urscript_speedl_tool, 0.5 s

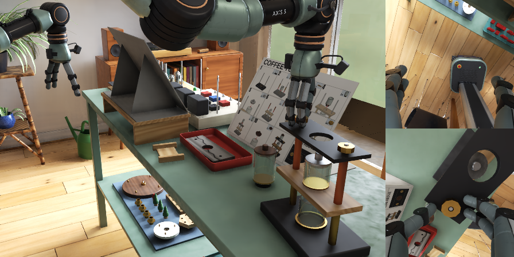R 237 281 813, 0 100 0, -52 0 -85, 42, tips 0 -30 145, 12 29 146, -12 30 146. L -426 332 1253, 0 100 0, 77 0 -64, 126, tips 0 75 145, 12 -74 147, -12 -74 147. Base. Camera 525, 0 36 93, 100 0 0

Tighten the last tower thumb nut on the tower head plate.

speedl(in_tool([0.001, 0.001, 0.001, -0.01, -0.01, -1.98]), a=5) # right
rq_move(170) # right
set_thumb([0.000, 0.000, 0.000]) # right
set_index([0.000, 0.000, 0.000]) # right
set_middle([0.000, 0.000, 0.000]) # right
speedl(in_tool([0.000, 0.000, 0.000, 0.00, 0.00, 0.00]), a=5) # left
rq_move(0) # left
set_thumb([0.000, 0.000, 0.000]) # left
set_index([0.000, 0.000, 0.000]) # left
set_middle([0.000, 0.000, 0.000]) # left
set_base([0.000, 0.000, 0.000])
